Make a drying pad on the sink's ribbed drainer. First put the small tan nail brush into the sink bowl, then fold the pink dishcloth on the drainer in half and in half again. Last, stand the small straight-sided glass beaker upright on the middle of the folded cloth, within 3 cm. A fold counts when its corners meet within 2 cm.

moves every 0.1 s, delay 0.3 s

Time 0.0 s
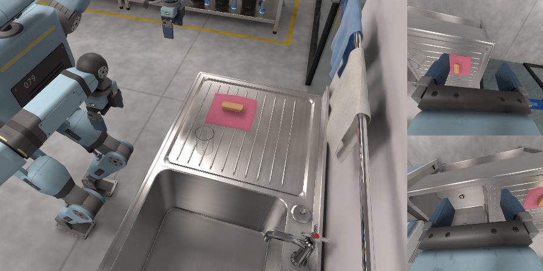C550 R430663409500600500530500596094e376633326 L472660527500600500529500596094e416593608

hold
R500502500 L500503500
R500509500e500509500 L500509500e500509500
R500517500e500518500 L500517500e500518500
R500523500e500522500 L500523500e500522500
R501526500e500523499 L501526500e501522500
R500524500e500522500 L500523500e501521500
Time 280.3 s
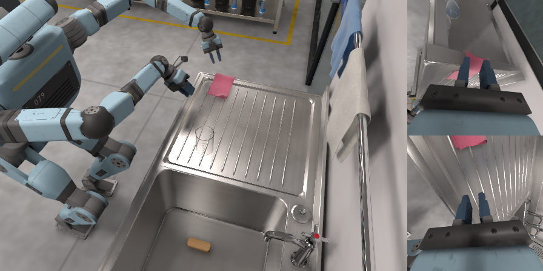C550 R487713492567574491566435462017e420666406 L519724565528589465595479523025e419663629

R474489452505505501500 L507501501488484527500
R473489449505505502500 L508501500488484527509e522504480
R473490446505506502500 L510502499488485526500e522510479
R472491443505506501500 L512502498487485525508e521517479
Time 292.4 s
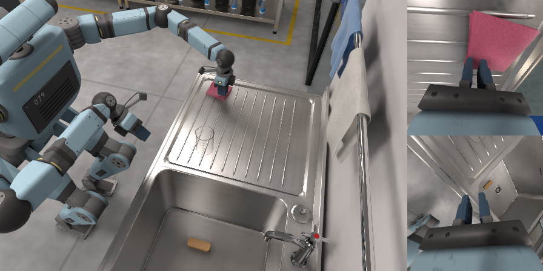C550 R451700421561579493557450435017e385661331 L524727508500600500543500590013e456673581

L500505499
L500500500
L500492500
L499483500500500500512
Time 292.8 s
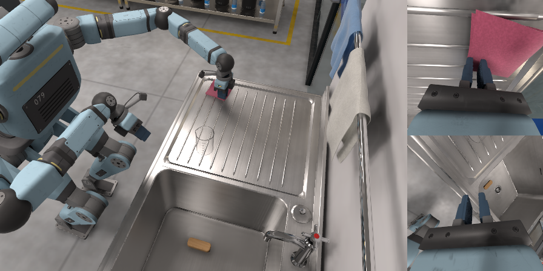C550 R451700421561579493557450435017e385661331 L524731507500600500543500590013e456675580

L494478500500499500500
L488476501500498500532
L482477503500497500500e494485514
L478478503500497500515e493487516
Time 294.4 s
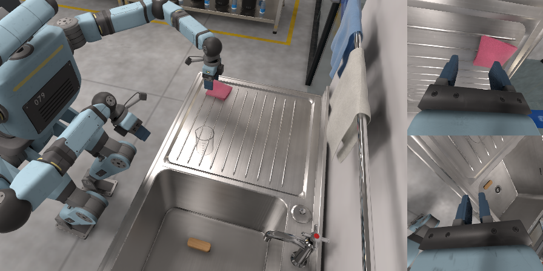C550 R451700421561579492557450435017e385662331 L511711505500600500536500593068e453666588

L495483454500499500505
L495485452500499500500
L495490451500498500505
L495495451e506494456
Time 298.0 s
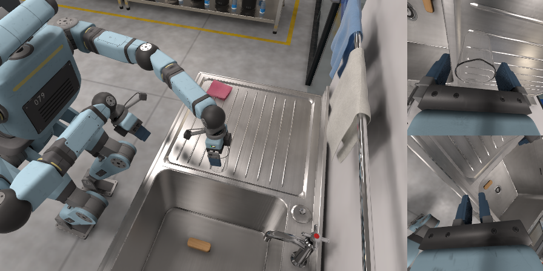C550 R451700421561579493557450435017e385661331 L517716412515599496529500596091e449668494

hold
L500499500500500500495
hold
L500500500500500500495
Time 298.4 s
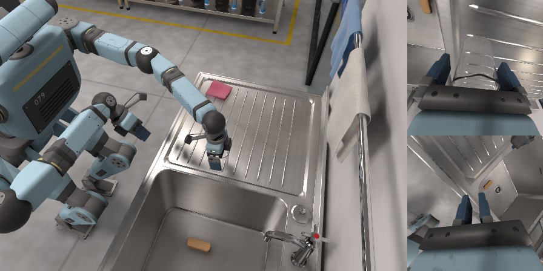C550 R451700421561579493557450435017e385661331 L517720412515599496529500596091e449672494

hold
L500500500500500500495
hold
L500500499500500500495
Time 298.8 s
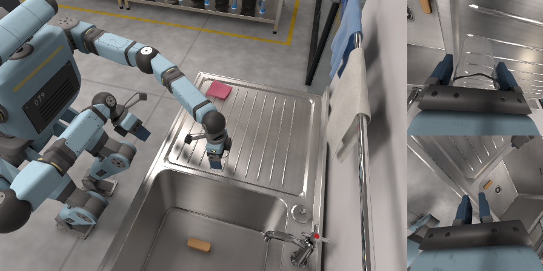C550 R451700421561579493557450435017e385661331 L517720412515599496529500596081e449672494

L500500500
L500500500500500500495
hold
L500500500500500500495
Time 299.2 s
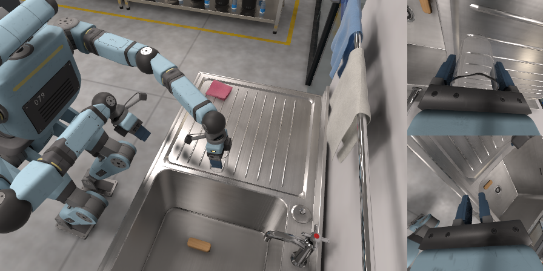C550 R451700421561579493557450435017e385661331 L517720412515599496529500596071e449672493

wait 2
L500486503
L500474509
L501477526
L502488543e524488555
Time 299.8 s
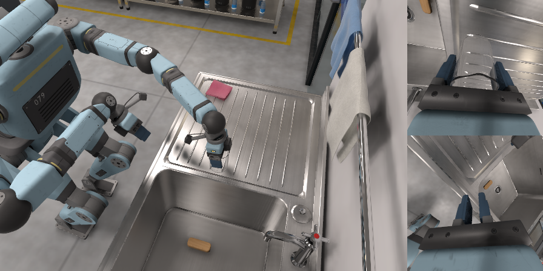C550 R451700421561579493557450435017e385661331 L517720412515599496529500596070e449672493

L503495551e521489563
L502498552
L502498551
L503498552
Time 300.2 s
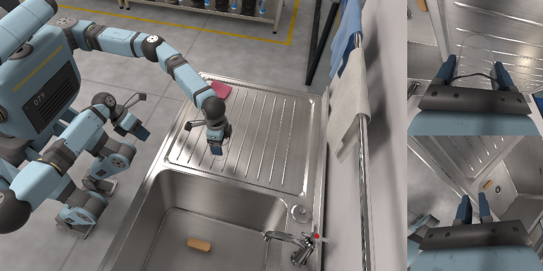C550 R451700421561579493557450435017e385661331 L517712423516599496529500596070e456666509

L503499553e504497554
L503499552e501496551
L502499552e499498549
L502499552e496498548
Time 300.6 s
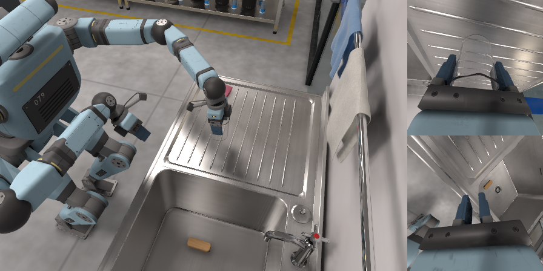C550 R451700421561579493557450435017e385661331 L518711446516599495529500596070e462664535

L503499552e494499546
L502499551e492501545
L502498551e491500542
L503498552e489501541
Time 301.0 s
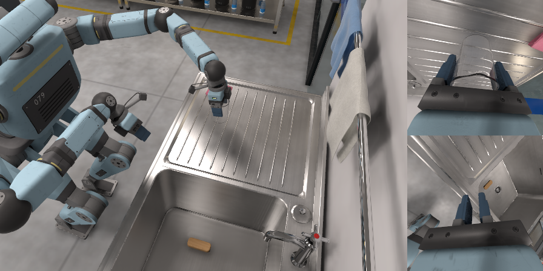C550 R451700421561579493557450435017e385661331 L520710469516599495529500596070e461663557

L503498552e487500540
L502499551e486501538
L502499549e484502537
L502501545e485502532
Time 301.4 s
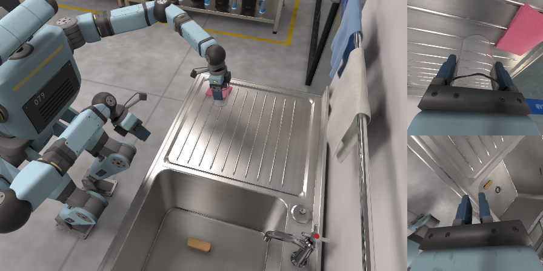C550 R451700421561579493557450435017e385661331 L521710492515599495529500596070e457663577

L502508532
L501514517
L500511506
L500503501
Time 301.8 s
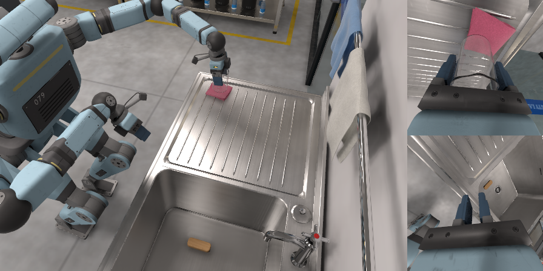C550 R451700421561579493557450435017e385661331 L522709514515599495529500596070e450664593

hold
L500499500
hold
L501504499
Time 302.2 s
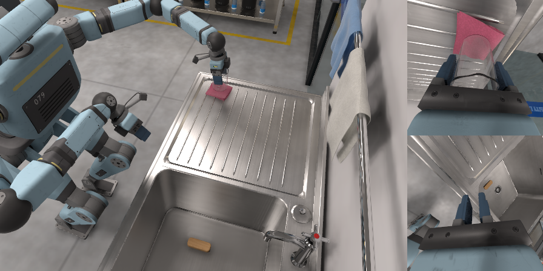C550 R451700421561579493557450435017e385661331 L522714518515599496529500596070e449666596

L501508499
L501509499
L501508499
L500507499
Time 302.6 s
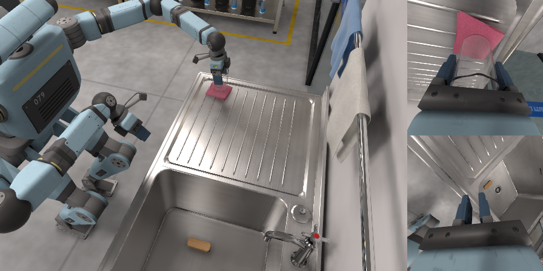C550 R451700421561579493557450435017e385661331 L522714518515599496529500596070e449666596

L500506500
L500504500
hold
hold
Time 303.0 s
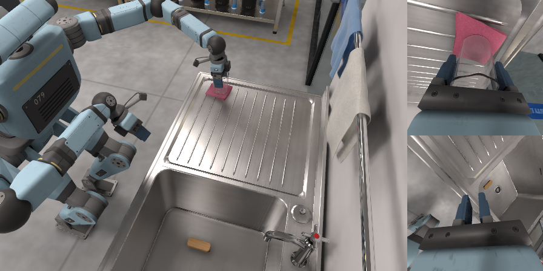C550 R451700421561579493557450435017e385661331 L522718518515599496529500596070e449668595

hold
hold
L500502500500500500524
hold
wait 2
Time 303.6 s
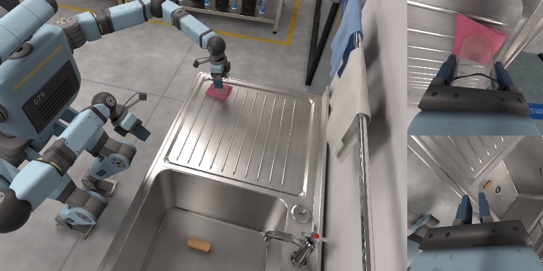C550 R451700421561579493557450435017e385661331 L522719518515599496529500596070e449668595

L500493500
L500482500
L500472500e498487501
L499468500e499484499
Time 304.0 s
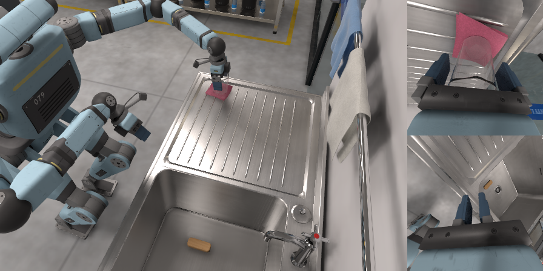C550 R451700421561579493557450435017e385661331 L522719518515599496529500596094e449668595

L496466501
L490465503
L484465506
L479467507
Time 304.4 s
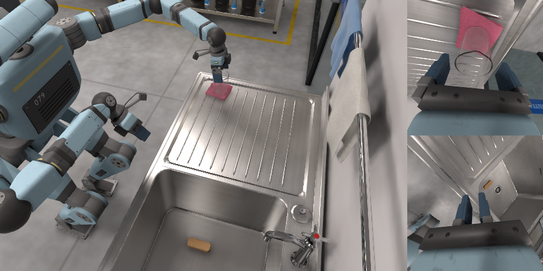C550 R451700421561579493557450435017e385662331 L522707518515599496529500596094e449663595

L478473507
L483479505e492490510
L490487504
L496495501
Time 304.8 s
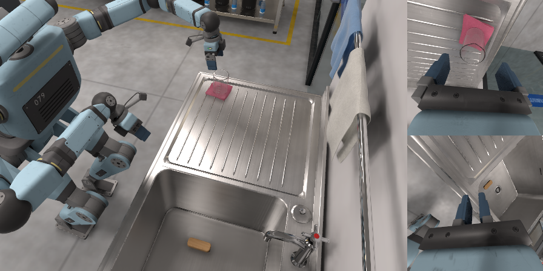C550 R451700421561579493557450435017e385662331 L514691520516599496529500596094e446658599

L499500500
hold
hold
hold
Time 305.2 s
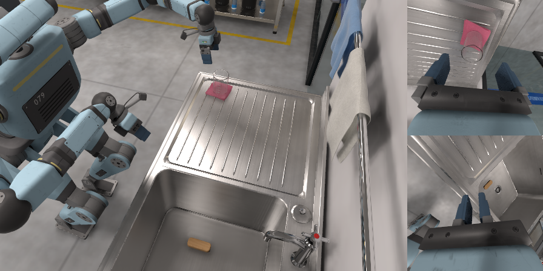C550 R451700421561579493557450435017e385661331 L510687522515599496529500596094e443656603

hold
hold
hold
hold
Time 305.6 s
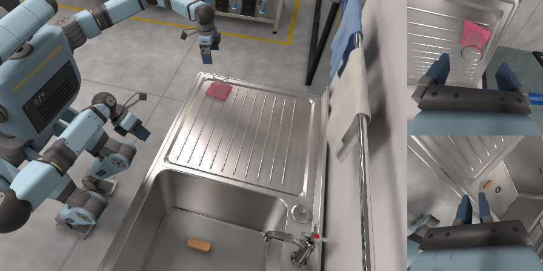C550 R451700421561579493557450435017e385661331 L510687522515599496529500596094e443656603

hold
hold
hold
hold
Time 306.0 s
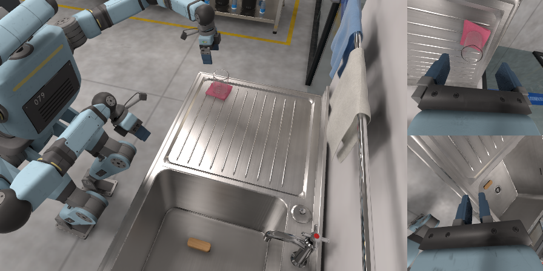C550 R451700421561579493557450435017e385661331 L510687522515599496529500596094e443656603

done
